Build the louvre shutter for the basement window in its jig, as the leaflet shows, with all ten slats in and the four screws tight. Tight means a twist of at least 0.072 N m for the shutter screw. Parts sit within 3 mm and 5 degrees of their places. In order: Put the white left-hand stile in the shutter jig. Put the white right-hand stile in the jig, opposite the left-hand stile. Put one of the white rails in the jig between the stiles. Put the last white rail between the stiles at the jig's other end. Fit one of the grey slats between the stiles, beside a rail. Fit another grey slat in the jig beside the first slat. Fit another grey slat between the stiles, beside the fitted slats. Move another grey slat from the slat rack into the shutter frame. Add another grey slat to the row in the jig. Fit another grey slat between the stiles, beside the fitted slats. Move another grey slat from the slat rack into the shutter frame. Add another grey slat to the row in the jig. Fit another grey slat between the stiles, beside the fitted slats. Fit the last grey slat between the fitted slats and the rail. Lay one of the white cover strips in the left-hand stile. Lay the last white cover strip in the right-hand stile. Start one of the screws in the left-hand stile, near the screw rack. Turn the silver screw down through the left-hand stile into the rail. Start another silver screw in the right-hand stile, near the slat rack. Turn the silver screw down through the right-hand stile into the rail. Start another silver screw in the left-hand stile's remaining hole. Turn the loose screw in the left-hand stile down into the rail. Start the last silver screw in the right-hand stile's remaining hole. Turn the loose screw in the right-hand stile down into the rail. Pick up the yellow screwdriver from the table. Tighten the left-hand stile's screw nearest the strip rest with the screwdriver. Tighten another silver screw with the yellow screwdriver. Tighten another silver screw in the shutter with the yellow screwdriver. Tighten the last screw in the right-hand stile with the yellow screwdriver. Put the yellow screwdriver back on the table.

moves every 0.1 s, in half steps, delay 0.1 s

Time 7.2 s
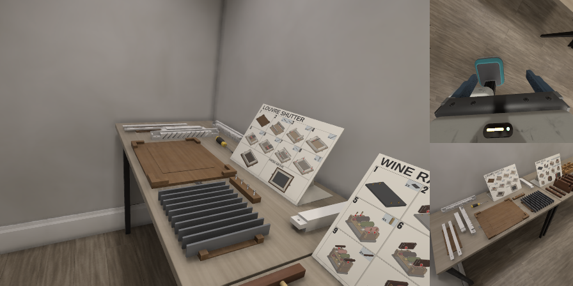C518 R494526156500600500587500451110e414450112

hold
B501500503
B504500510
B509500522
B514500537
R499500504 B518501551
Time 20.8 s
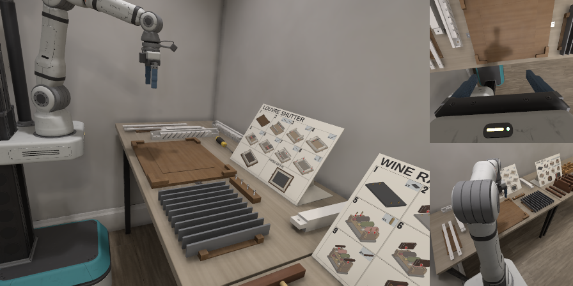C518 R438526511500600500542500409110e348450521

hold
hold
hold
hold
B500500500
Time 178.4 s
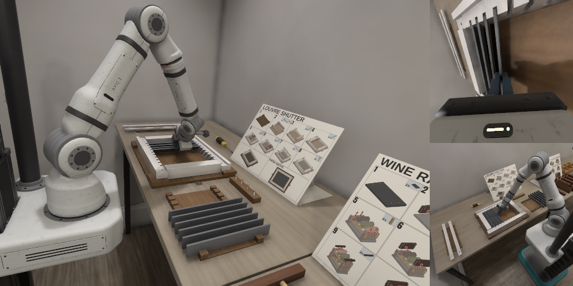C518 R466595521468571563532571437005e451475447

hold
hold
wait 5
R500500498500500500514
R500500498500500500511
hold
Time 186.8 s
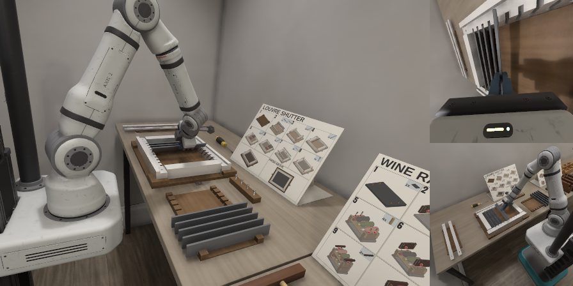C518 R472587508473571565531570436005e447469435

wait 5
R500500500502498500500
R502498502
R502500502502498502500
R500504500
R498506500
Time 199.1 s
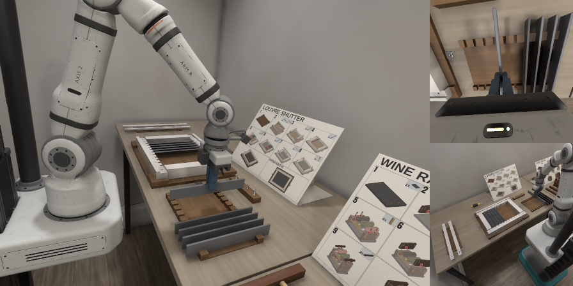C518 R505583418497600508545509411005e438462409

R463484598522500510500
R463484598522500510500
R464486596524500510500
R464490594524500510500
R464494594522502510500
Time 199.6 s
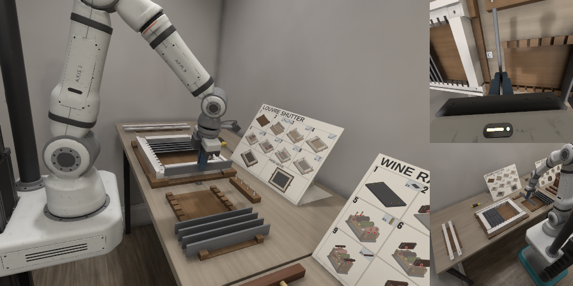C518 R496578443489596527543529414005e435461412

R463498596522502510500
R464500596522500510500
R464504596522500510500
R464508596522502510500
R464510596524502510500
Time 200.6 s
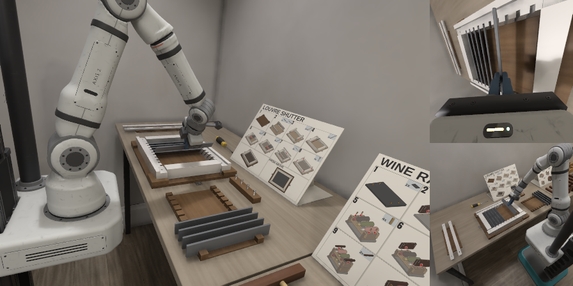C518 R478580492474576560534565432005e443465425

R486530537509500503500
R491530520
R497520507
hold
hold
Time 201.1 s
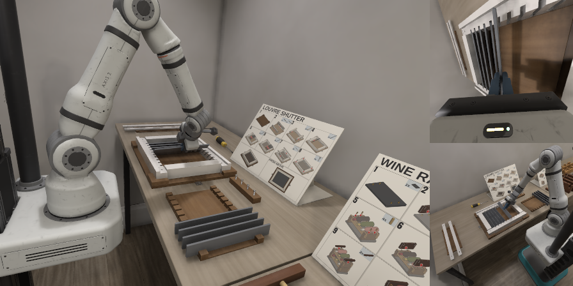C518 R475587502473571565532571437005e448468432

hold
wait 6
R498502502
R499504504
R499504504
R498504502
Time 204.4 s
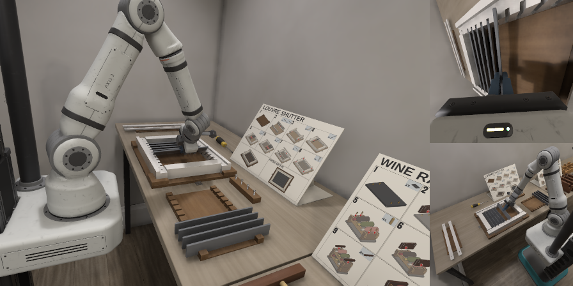C518 R474590503472571565532571437005e450470435

R496504503500498502500
R496504503
R496504503498498500500
R497504505498498500500
R497506505
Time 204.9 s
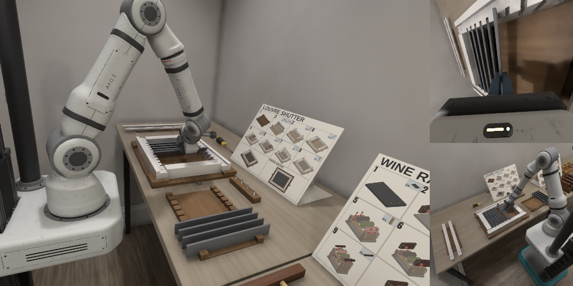C518 R474591504470570565532571437005e451470436

R498506502500498502500
R498502502
hold
hold
R500500500
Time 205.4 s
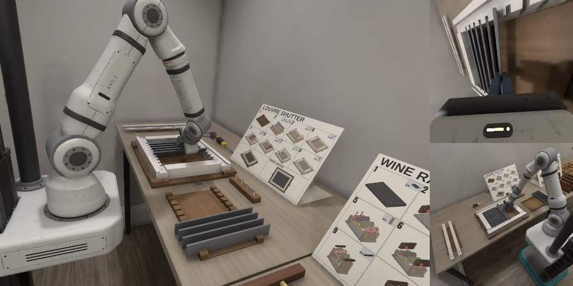C518 R473591505469570564532571437005e452471437

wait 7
R498502502498498500500
R497506505
R497506507
R497506507500500498500
R497506505
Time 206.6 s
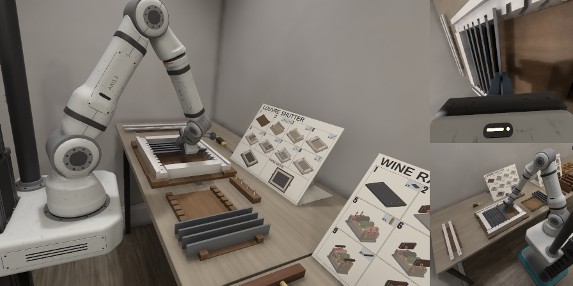C518 R473593506468571563532571437005e453472438

R495508505
R497508507
R497506507
R497506507
R495506507
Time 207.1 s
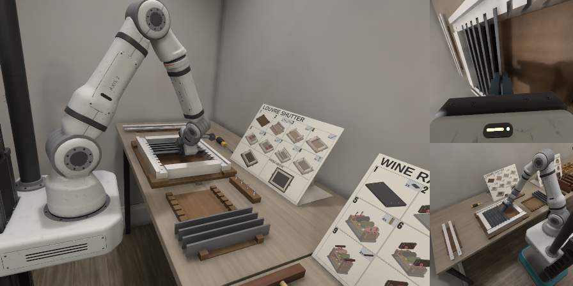C518 R472594507468571563532570437005e453473440

R495508507
R495508507
R495508507
R495506507
R497504505
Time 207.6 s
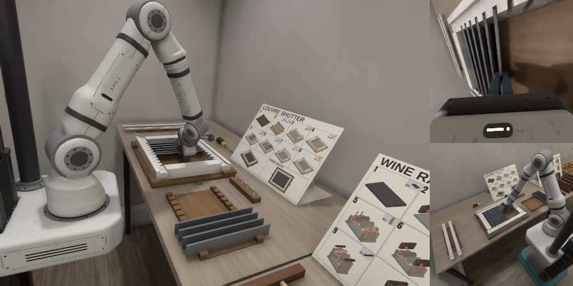C518 R472596509469571563532570437005e454473441

hold
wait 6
R500500500500498502514
R500500500500498502511
hold
hold
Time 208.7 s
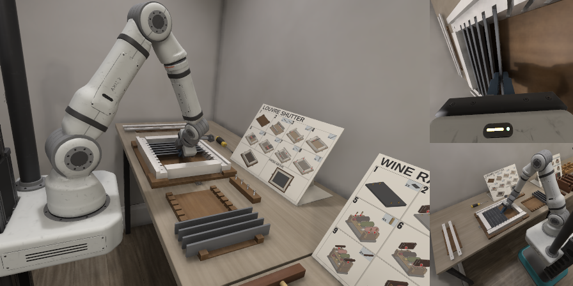C518 R472596509469571563532571437013e454474442

R498500500
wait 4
R506488489
R512474476
R519464458495500497500
R526464440491500496500
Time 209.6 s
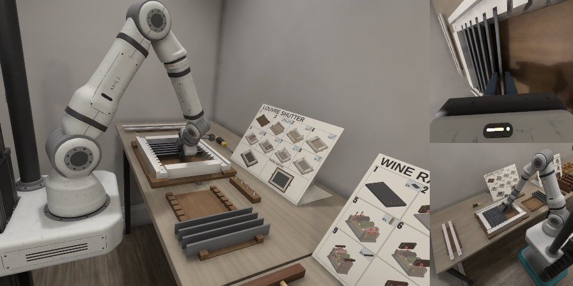C518 R472594507468571563532571437016e453473439

R533470425487500494500
R537478412484500493500
R536482406482500489500
R536480404480500489500
R537478404480500489500
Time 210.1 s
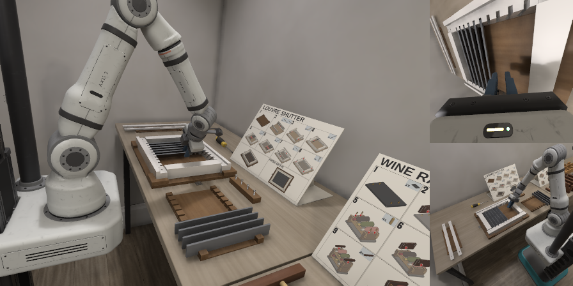C518 R480587490472578556536563431016e447466426

R537480404480500491500
R537482402480500491500
R539486401480500489500
R539488401480500489500
R539492401480500489500
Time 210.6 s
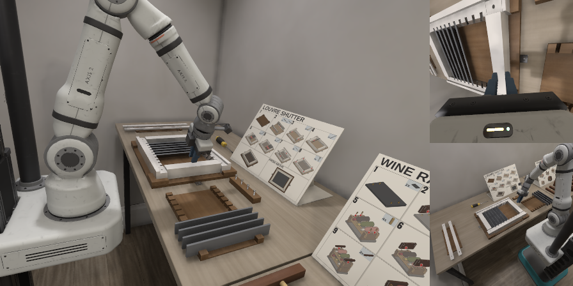C518 R490582462480589540540545420016e440463416

R539496401480500489500
R539500403478500490500
R539504403478500490500
R539508401480500489500
R539510400480500491500
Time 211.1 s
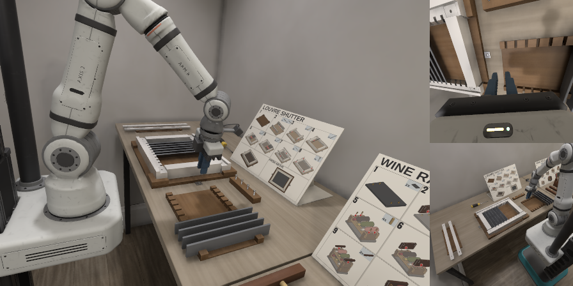C518 R498580439487596526543529414016e438462411

R541510401480500491500
R541512401480500489500
R539514403480500489500
R535522412480500491500
R530534428484500493500
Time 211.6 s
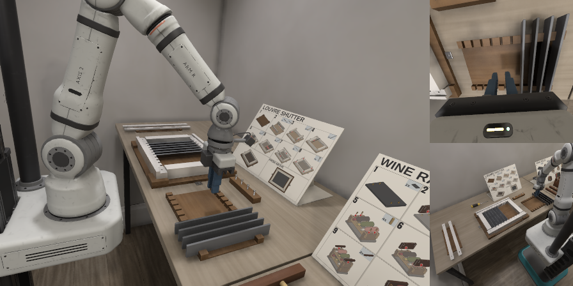C518 R509583411496600508544509411016e442463407

R518550454489500494500
R508558478
R503554493
R502542498
R498522500
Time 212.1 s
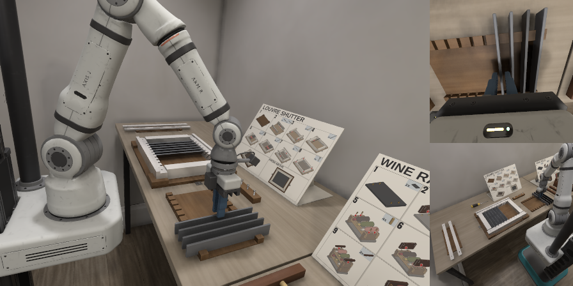C518 R513595400500600500545500410016e452466404

hold
hold
hold
R502500500500500500484
hold
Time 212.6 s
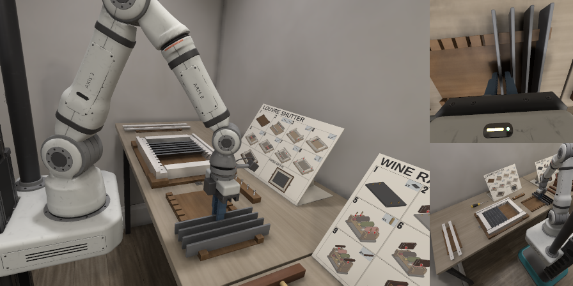C518 R513598400500600500545500410016e454467404

R500500500
hold
hold
hold
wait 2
R500482498
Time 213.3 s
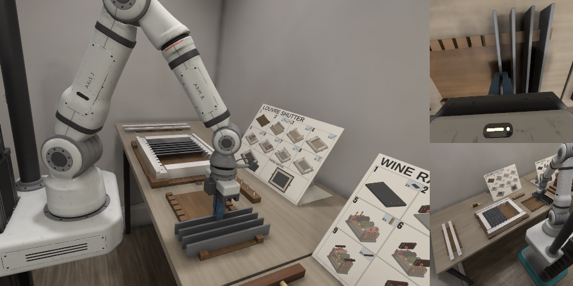C518 R513598400500600500545500411005e454467404

R500464500
R497444505500500500500
R492438514502500502500
R486442535509500504500
R478456559513500506500
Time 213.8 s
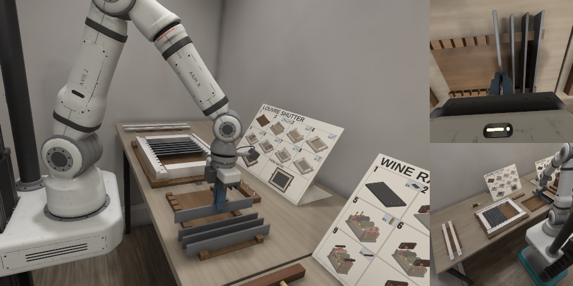C518 R512588401500600500545500410005e446464405

R470472581518500509500
R464482594520500511500
R464484596522500510500
R464484596524500510500
R462484594524500510500
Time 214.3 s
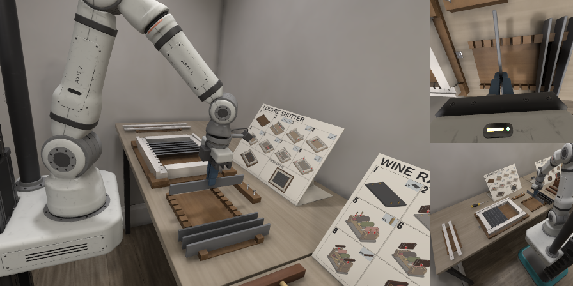C518 R505581421493599515544516412005e439462409

R463486596522500510500
R464490596522500510500
R464494596522500510500
R464498596524502512500
R464500596524502512500
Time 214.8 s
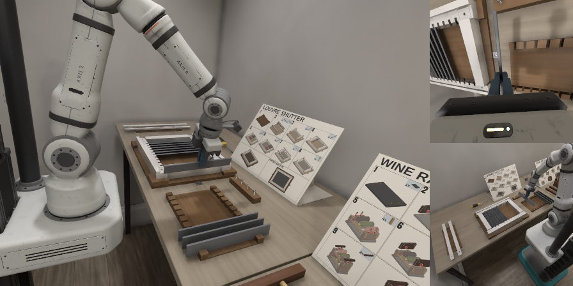C518 R496577446485593533542536417005e436461412

R464502594522500510500
R462504594522500510500
R462508594522500510500
R463510596522502510500
R463508598524502510500
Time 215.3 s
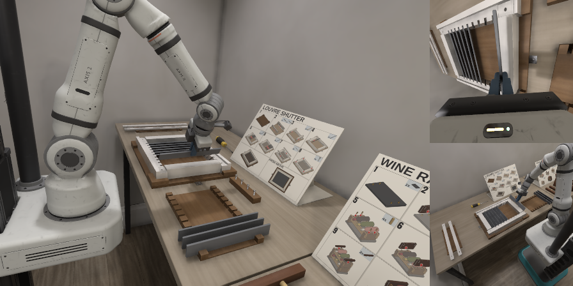C518 R487578471477583551537555426005e440463417

R464508594522500510500
R471516578518500507500
R478524559513500506500
R484530537
R493530518504502501500
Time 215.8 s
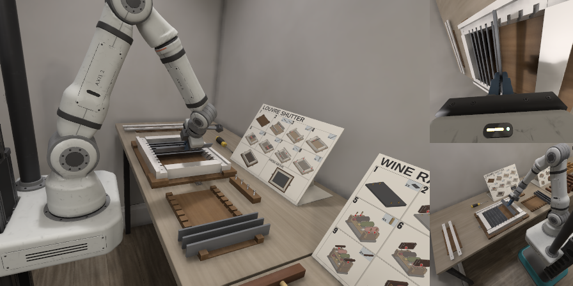C518 R479582492472572563533569436005e446466426

R497520507
hold
hold
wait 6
R500502500
R502502502
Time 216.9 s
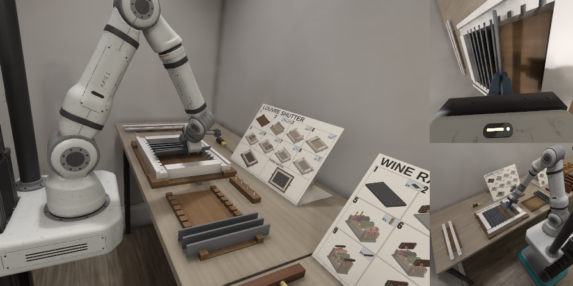C518 R478586495472571565532571437005e449468429

R502504502
R503504504
R503504504
R505502503
R502502502
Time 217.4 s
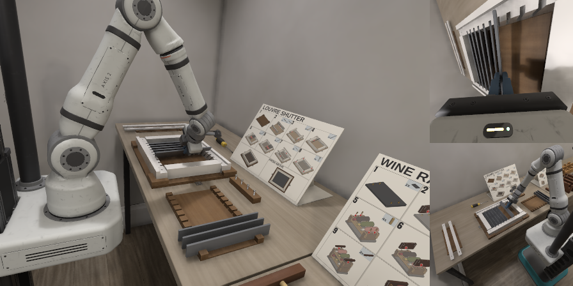C518 R478587496472571565532571437005e450468430

R500504500
R500506500
R500506500
R500504500
R498504502
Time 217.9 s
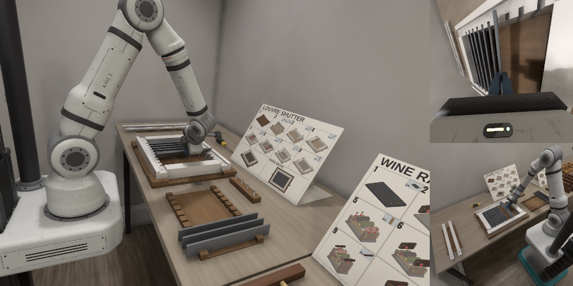C518 R479588496472571565532571437005e451469431

R499504504
R499504504
R498502502
hold
hold
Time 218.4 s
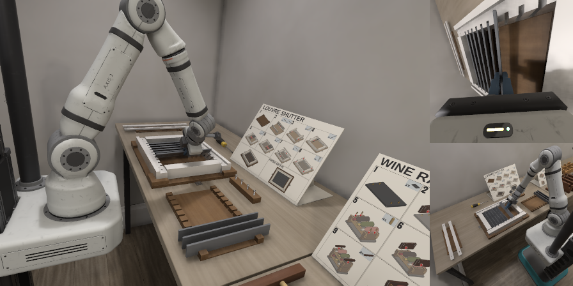C518 R478589497472571565532571437005e452469431

R500500500
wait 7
R498500498
R496500499500498500500
R496502501
R498504502500498500500
R498504502500498500500
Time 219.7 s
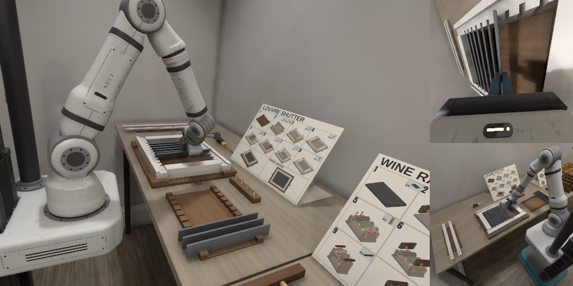C518 R478589497471571565532571437005e452469431

R498504502500498500500
R498504502
R499506504498496502500
R499506504
R499504504
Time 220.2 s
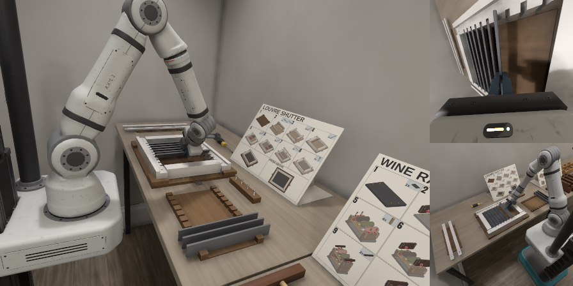C518 R478590498469570564532571437005e453470433

R498504502498498500500
R498504502
hold
hold
hold
hold
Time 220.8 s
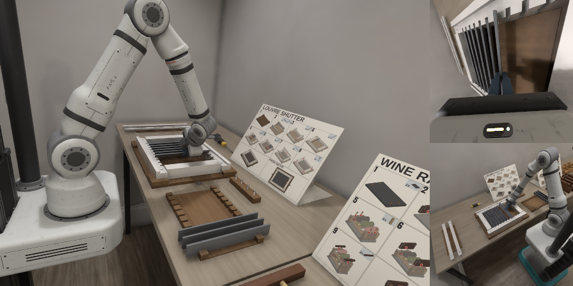C518 R477591498468571563532571437005e454471434

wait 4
R500502502
R499504504500500498500
R497506507
R497506507
R497506507
R497506507
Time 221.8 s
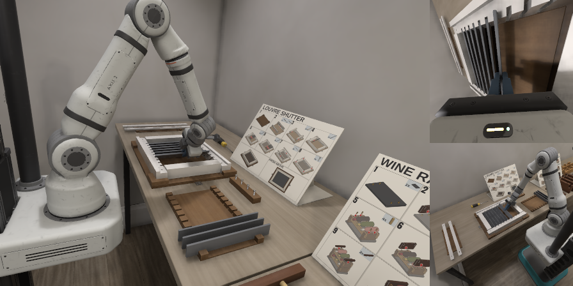C518 R477592500468571563532571437005e454472435

R497508505
R497508505
R497508507
R497508507
R497506505
